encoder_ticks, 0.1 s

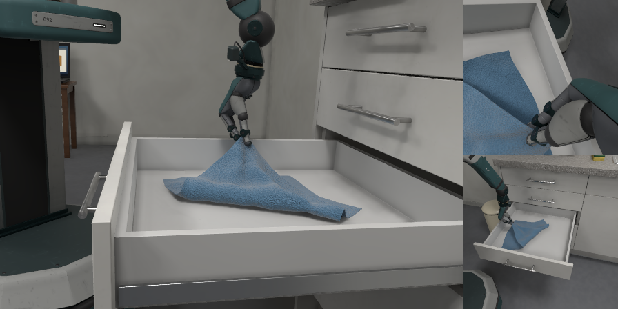R joints -24 57 94 35 -141, 528 177 563, 50 -19 -85, -83 17 -53, 0, tips 13 38 126, 22 49 125, 4 50 127. Torso joints 456. Camera 972 -556 738, -53 82 -23, 83 55 5
1769,2700,3118,2449,441,0,13,38,126,22,49,125,4,50,127,456

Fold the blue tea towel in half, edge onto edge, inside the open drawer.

1764,2665,3188,2429,377,0,17,59,120,20,40,122,4,43,124,456
